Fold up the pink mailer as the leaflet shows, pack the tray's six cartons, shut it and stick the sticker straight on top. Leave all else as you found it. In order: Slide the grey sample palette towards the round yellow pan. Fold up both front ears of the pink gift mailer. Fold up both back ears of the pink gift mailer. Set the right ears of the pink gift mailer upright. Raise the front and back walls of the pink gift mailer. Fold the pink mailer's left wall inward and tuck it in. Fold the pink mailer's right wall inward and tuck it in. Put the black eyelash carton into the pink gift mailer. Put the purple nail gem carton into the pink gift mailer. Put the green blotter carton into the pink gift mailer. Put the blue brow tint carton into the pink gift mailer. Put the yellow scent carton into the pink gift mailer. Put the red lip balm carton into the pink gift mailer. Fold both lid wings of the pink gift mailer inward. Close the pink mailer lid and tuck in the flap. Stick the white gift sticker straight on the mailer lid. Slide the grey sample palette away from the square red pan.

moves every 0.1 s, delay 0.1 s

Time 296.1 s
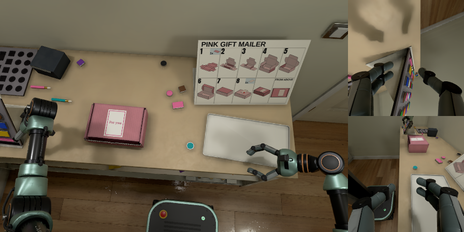C570 R571713287416553512511494599044t500469645i512530646m488530647e617674201 L356721318433574493468463413052t500535645i512466647m488465647e406669244

hold
L501499499
hold
L500500499
L493509499
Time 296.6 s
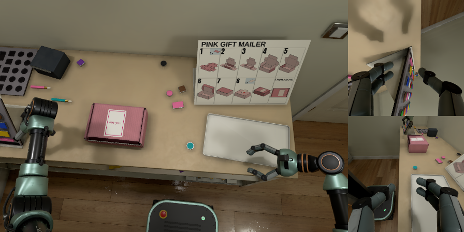C570 R571713287416553512511494599044t500469645i512530646m488530647e617674201 L357721318433574493468463413052t500535645i512466647m488465647e406669245

L483520499500500501500
L478523501
L477519503
L480510503
